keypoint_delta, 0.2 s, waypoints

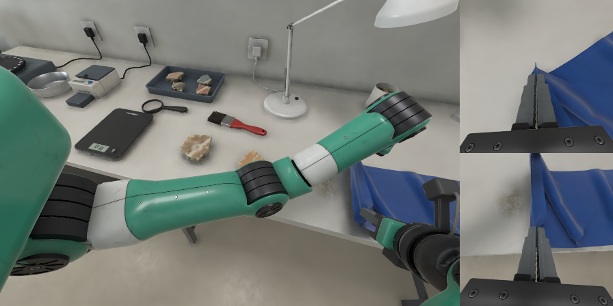R 293 376 146, 24 76 61, 93 0 -37, 2. L 346 376 328, 39 81 44, 75 0 -66, 2. Base. Head 80 50. Camera 559, 0 77 64, 100 0 0

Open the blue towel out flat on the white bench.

R497505501503499498495499502 L496505501497499503503499497
